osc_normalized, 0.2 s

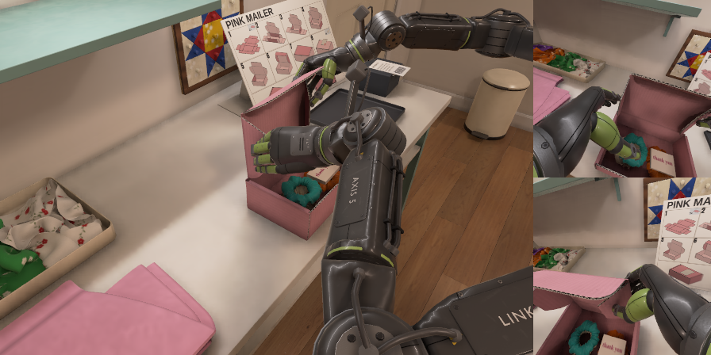R 585 -121 180, 7 72 -69, 99 -16 -6, 24, tips 15 27 125, 21 66 126, 4 66 126, -13 67 121, -27 62 109. L 523 70 181, 32 -63 -70, -89 -45 0, 96, tips 15 12 123, 21 -105 124, 4 -106 125, -13 -107 122, -28 -104 102. Base. Camera 274 599 596, 38 -67 -64, -87 -50 0

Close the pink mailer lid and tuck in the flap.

[0.000, 0.000, 0.000, 0.000, 0.000, 0.000, 0.57, 0.000, 0.000, 0.000, 0.000, 0.000, 0.000, 0.000, 0.000, 0.000, 0.000, 0.000, 0.000, 0.000, 0.000, 0.000, -0.001, -0.028, 0.001, 0.000, 0.000, 0.000, -1.00, -0.001, 0.007, 0.000, 0.000, 0.000, 0.000, 0.000, 0.000, 0.000, 0.000, 0.000, 0.000, 0.000, 0.000, 0.000, 0.000, 0.000, 0.000]
